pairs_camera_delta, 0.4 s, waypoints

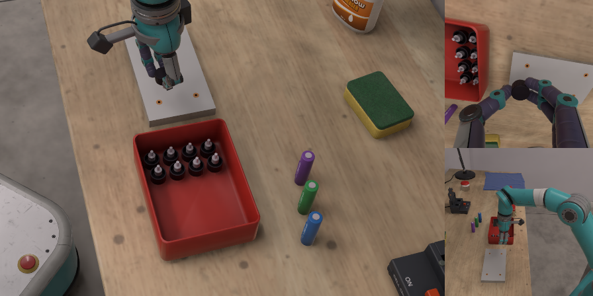R -81 -100 959, 0 55 83, -49 -73 48, 14, tips 0 -14 122, 10 14 123, -10 14 123. Camera 832, 8 -57 -82

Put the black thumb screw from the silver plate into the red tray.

position x=+31 y=+60 z=-49 rotation rx=+3.0 ry=+18.0 rz=+17.3 grip=-14 thumb thumb_x=+0 thumb_y=+10 thumb_z=-4 index index_x=+0 index_y=-6 index_z=-2 middle middle_x=+0 middle_y=-8 middle_z=-3
